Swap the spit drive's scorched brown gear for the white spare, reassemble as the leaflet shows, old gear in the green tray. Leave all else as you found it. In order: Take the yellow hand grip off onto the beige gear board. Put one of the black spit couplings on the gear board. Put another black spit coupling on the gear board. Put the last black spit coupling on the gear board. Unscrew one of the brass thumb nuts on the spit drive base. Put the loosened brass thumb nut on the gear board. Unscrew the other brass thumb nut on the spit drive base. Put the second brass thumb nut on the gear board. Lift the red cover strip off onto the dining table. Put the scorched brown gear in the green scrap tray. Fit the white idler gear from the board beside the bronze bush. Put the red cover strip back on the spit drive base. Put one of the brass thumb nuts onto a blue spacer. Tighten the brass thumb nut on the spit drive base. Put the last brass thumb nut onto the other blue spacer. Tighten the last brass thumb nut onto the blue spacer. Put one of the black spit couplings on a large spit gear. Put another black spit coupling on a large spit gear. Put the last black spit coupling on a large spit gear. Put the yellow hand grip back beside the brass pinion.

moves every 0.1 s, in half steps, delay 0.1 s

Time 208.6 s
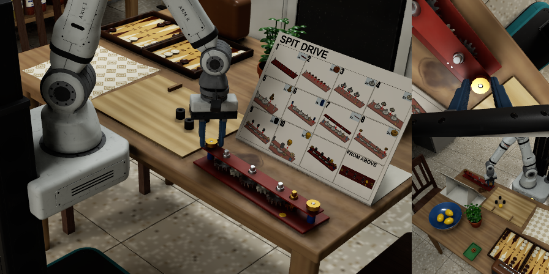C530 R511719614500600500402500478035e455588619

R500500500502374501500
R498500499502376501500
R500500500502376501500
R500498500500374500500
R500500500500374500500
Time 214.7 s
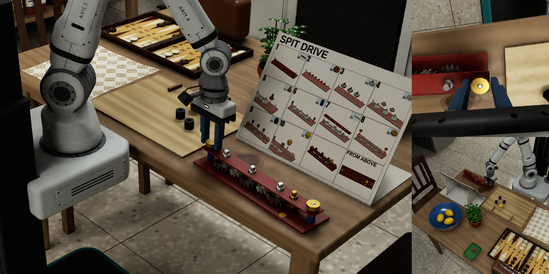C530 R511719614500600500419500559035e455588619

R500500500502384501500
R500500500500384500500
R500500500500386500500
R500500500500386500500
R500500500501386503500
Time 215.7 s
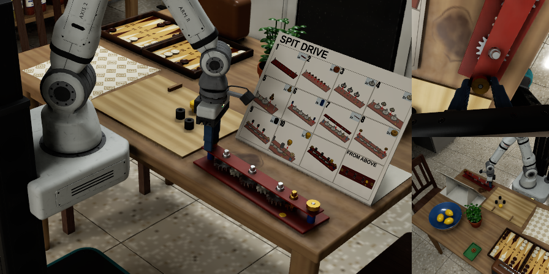C530 R511719615500600500484500401035e455588619

R500500500502386501500
R500498500502392501484
R500500500500430500500
R500500500500472500500
hold
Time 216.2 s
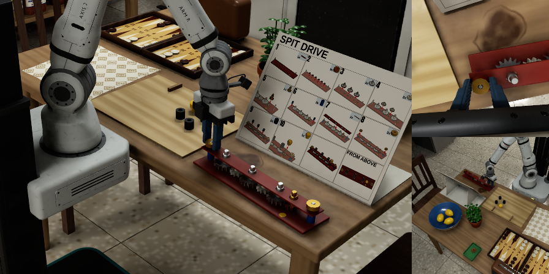C530 R511719615500600500561500421029e455588619

R498500499500508500500
R498500499500550500500
R498500499500594500500
R498500499498620499500
R498500499498626499500
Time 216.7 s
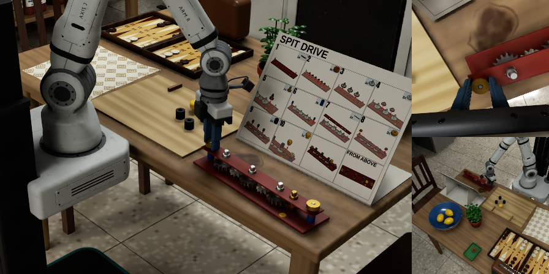C530 R512719614500600500533500406029e455588619

R499500502498628499500
R499500502498628499500
R499500502498626499500
R499500502499626502500
R499500502500626500500
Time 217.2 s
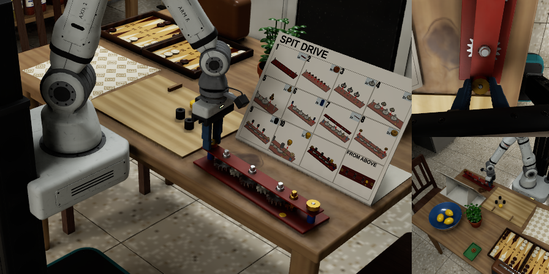C530 R511719614501600500431500428029e455588619

R499500502500626500500
R499500502500626500500
R499500502500628500500
R499500502500628500500
R500500500498620499500
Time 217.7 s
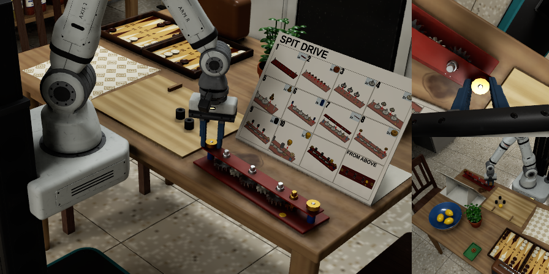C530 R511719614500600500404500530029e455588619

R500500500500576500500
R500500500500534500500
hold
hold
R500500500500502500515
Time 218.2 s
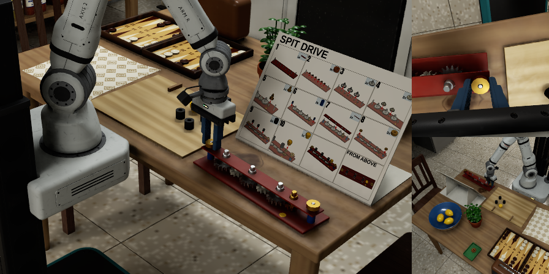C530 R511719614500600500435500576029e455588619

R500500500500502500511
hold
hold
hold
hold
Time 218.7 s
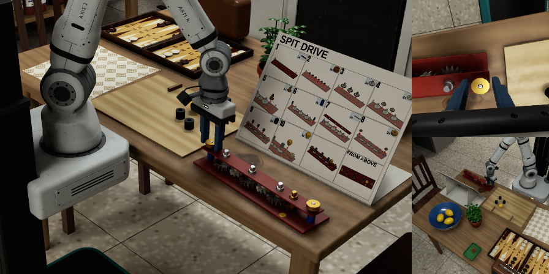C530 R511719614500600500435500576039e455588619

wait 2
R500482500
R497468505500494500504
R488470532500462500500
R479484561500426500500
R472496580500406500500
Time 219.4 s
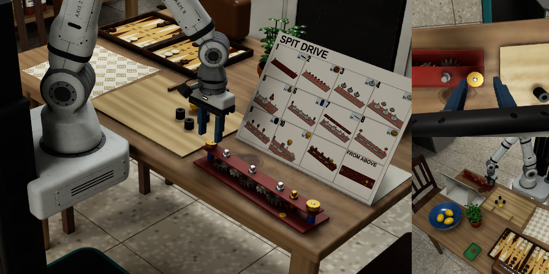C530 R509714621500600500418500558043e449586622

R470502584500400500500
R467506584501398503500
R469506585502398501500
R469508585502398501503
R471514582502402501500
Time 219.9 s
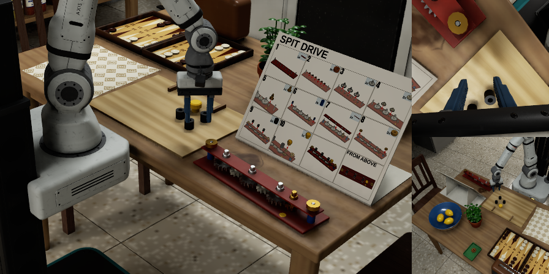C530 R502715640500600499402500481043e445585626

R476522567502420501495
R483524545502444501500
R491516522502472501500
hold
R499502502
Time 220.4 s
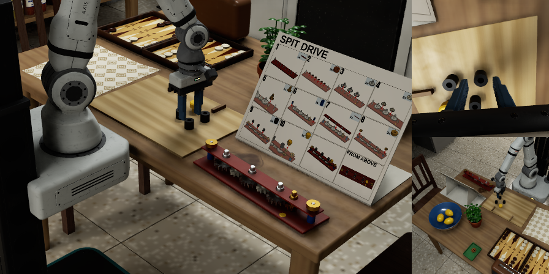C530 R497720652500600500424500435041e447586631

R500500500500500500500
hold
hold
hold
R499516502500500500497
R497532501
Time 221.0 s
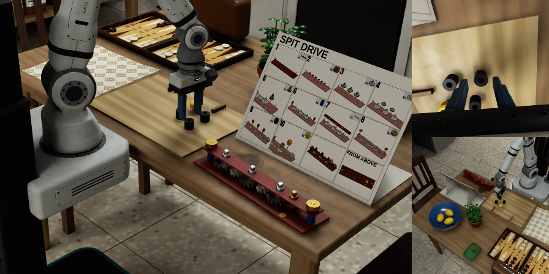C530 R497720652500600500424500435041e448586632

R497536501500500500507
R500528500
R498516499
R500506500
hold
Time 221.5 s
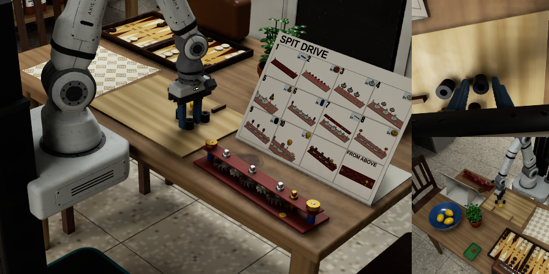C530 R497727652500600500424500435038e454588634

R500500500500500500477
R500500500
hold
hold
hold
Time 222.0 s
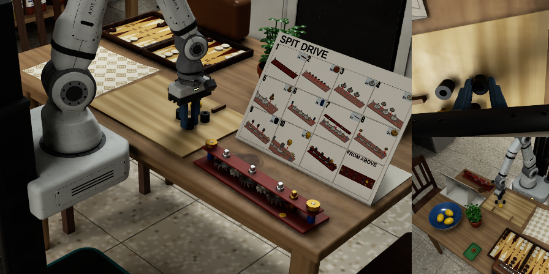C530 R497727652500600500424500435025e454588634

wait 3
R500488500
R503474495
R517458464
R535450428
R549448402
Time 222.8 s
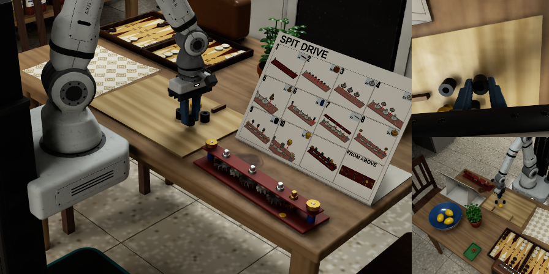C530 R499721648500600500424500435025e448586629

R552450392
R554450388
R554450388
R554452388
R549456393
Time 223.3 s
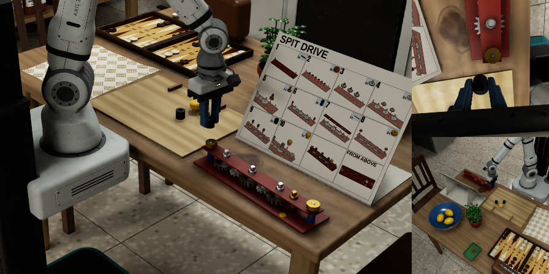C530 R512708621500600501424501435025e446585621

R542468411499500502500
R529482436
R518494466
hold
hold
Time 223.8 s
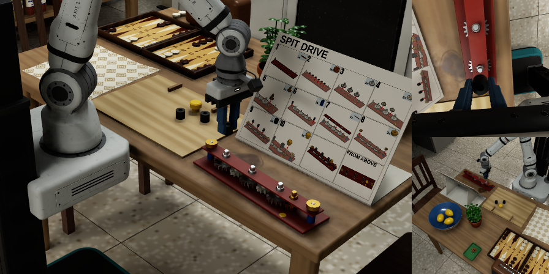C530 R520702604499600500424500435025e449586617

hold
R499520502
R499542502
R501556503
R501554503
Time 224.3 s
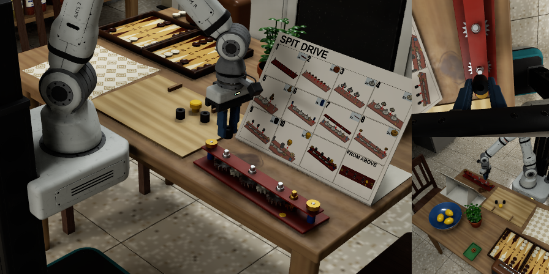C530 R520708604499600500424500435025e454588616

R499542502
R500530500
R498524499
R500522500
R499518502
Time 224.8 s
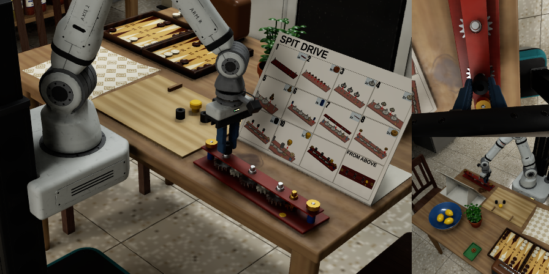C530 R520716604500600500424500435025e460590615

hold
hold
R499502502
R499496502
R500488500
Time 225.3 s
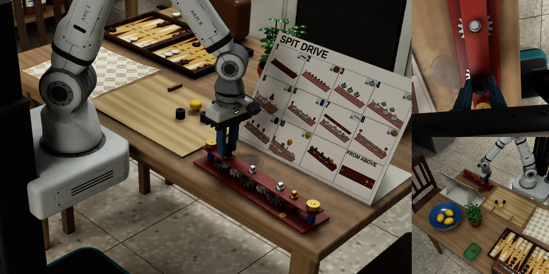C530 R520717604500600500424500435025e460590616

R500480500
R500482500
R500488500
hold
R500494500
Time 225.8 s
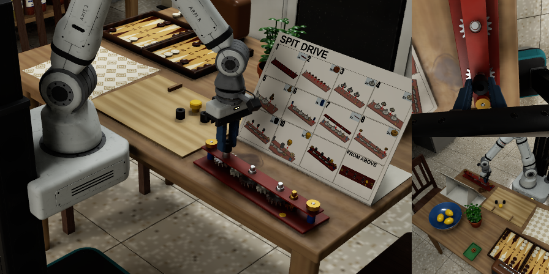C530 R520714604500600500424500435025e458589616

hold
hold
hold
R500504500
R500514500
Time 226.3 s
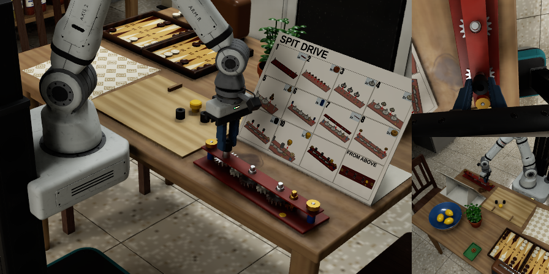C530 R520714604500600500424500435025e458589616

R500522500
R500520500
R499512502
hold
hold
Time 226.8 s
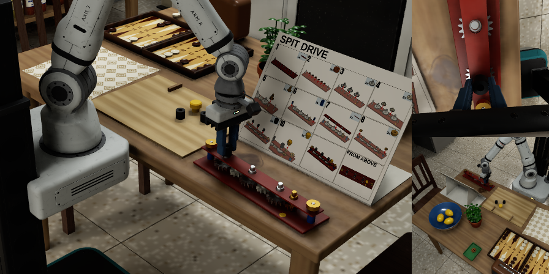C530 R520717604500600500424500435025e460590615

R499506502500500500515
R499506502500500500512
hold
hold
hold
hold
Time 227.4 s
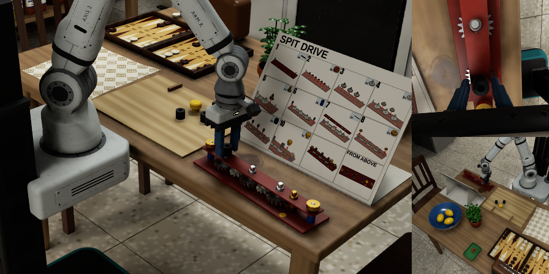C530 R520718605500600500424500435037e460590615

hold
hold
R500476500
R499458506500500500504
R490464545
R482488590
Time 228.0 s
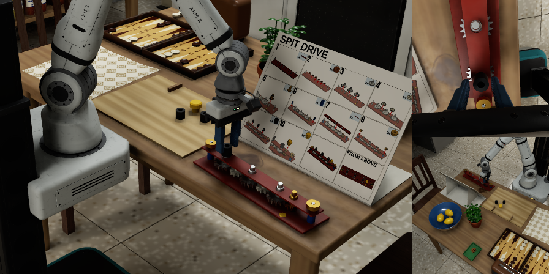C530 R520714605500600500424500435037e457589616

R474506622
R472514630
R472518632
R472518635
R471520634
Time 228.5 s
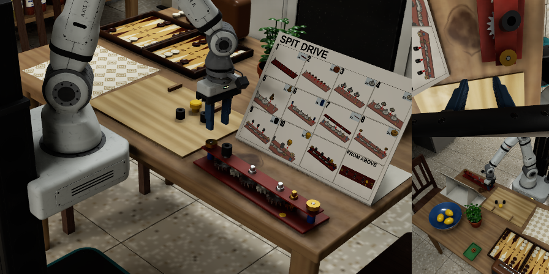C530 R513715636500600499424499435041e453587628

R472522627
R477522603
R486518574503500499500
R493512539
hold
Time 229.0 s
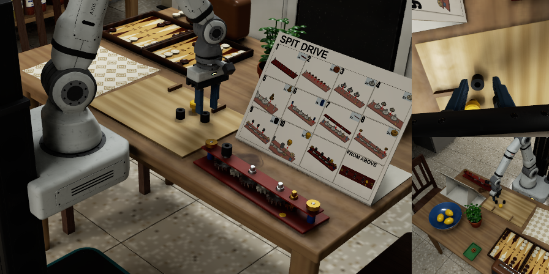C530 R508720662500600499424500435041e456589637

hold
hold
R500516500500500500497
R500532500
R499538502500500500507
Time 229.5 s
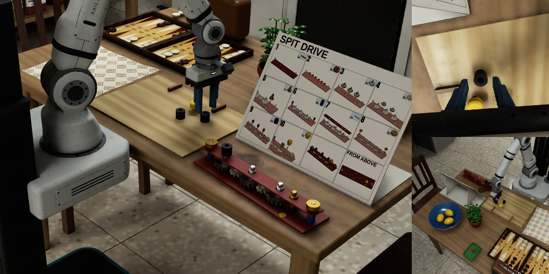C530 R508721663500600500424500435041e456589638

R500528500
R498516499
hold
hold
R500498500500500500478
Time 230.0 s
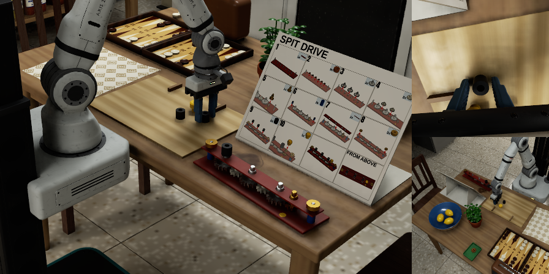C530 R508727663500600500424500435038e461592640

hold
hold
hold
hold
hold
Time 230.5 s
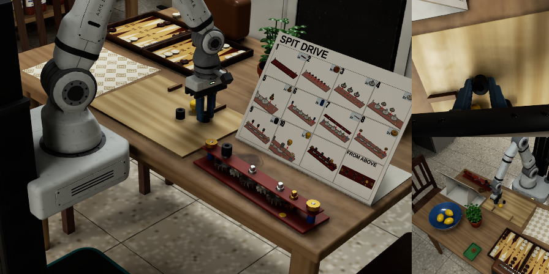C530 R508727663500600500424500435025e461592640

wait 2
R500488500
R501476494
R514464460
R529462423
R539462396
R539464387
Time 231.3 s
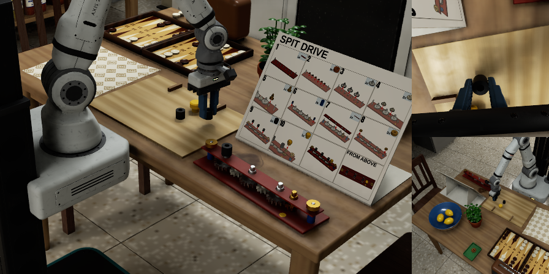C530 R510721655500600500424500435025e457589634

R542464382
R543466380
R544466381
R543466383
R542466382
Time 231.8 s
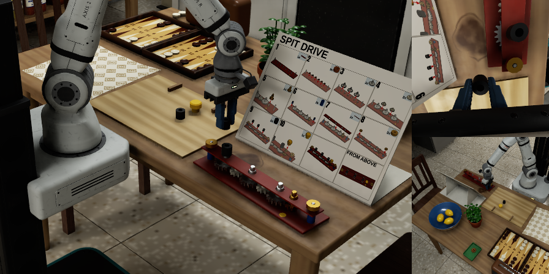C530 R521712626500600501424501435025e456588623

R543468380
R543468380
R542472386499500502500
R534480409
R524492436
